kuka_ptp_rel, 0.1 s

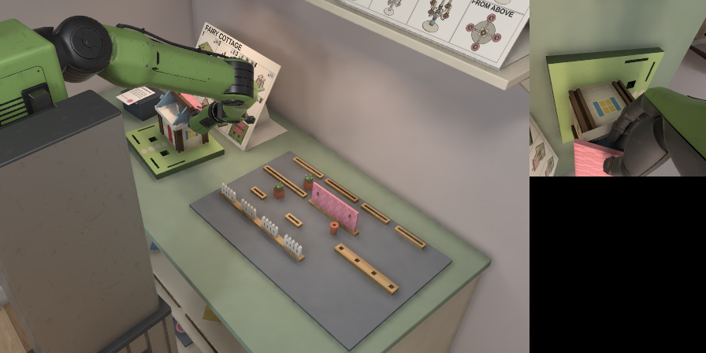R joints -35 61 63 29 -63, 344 -629 973, 87 -47 -17, 24 69 -68, 19, tips 15 29 125, 24 63 126, 7 63 125, -10 41 62. Torso joints 896. Base. Camera -760 192 1859, 54 -54 -64, -70 -71 1

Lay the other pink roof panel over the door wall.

PTP_REL {A1 -0.28, A2 0.22, A3 0.08, A4 0.24, A5 0.23}
GRIP(18.7)
